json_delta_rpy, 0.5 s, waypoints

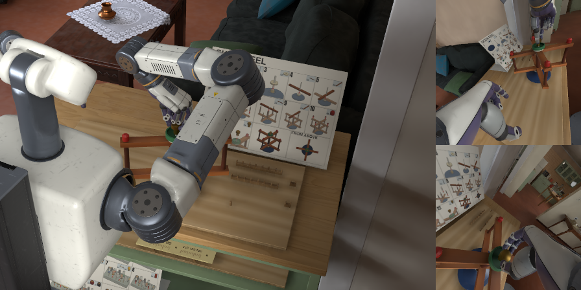R 491 -64 963, 0 0 -100, 13 -99 0, 20, tips 14 28 124, 25 62 125, 6 63 125, -11 43 56, -22 42 51. L 456 253 930, -21 -27 -94, -79 62 0, 46, tips 15 -5 125, 15 -89 126, 6 -43 74, -10 -40 66, -21 -39 59. Base. Camera -631 -614 1928, 72 28 -64, 40 -92 6

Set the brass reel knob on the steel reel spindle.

{"right": {"position": {"x": 0.4, "y": -0.9, "z": -0.2}, "rotation": {"roll": 0.2, "pitch": 0.2, "yaw": 4.5}, "grip": 0.31, "thumb": {"thumb_x": -0.3, "thumb_y": -5.9, "thumb_z": 0.2}, "index": {"index_x": 0.5, "index_y": 6.4, "index_z": 0.0}, "middle": {"middle_x": -0.3, "middle_y": 5.5, "middle_z": -0.2}, "ring": {"ring_x": -0.2, "ring_y": 0.3, "ring_z": -0.2}, "little": {"little_x": 0.6, "little_y": -0.4, "little_z": 0.6}}, "left": {"position": {"x": 0.4, "y": -0.7, "z": 0.0}, "grip": 0.47, "thumb": {"thumb_x": 0.0, "thumb_y": -0.3, "thumb_z": 0.0}, "index": {"index_x": 0.0, "index_y": 0.1, "index_z": 0.0}, "middle": {"middle_x": 0.0, "middle_y": 0.0, "middle_z": 0.1}, "ring": {"ring_x": -0.1, "ring_y": -0.2, "ring_z": -0.3}, "little": {"little_x": 0.3, "little_y": 0.0, "little_z": 0.0}}, "base": {"forward": 0.0, "left": 0.1, "turn_left": 0.0}}
